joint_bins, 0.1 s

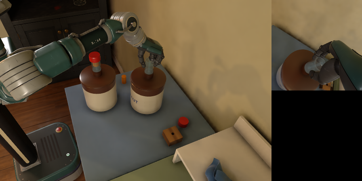R joints -17 134 24 89 113 -59 31, 566 -338 996, 0 0 -100, 98 -18 0, 29, tips 15 24 124, 24 67 125, 7 69 125, -10 43 56, -22 42 51. Torso joints 445. Camera 200 -848 1491, 36 59 -72, 87 -50 1

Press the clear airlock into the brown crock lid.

128 128 128 128 128 128 128 36 128 128 128 128 128 128 128 128 128 128 128 128 128 128 128 128
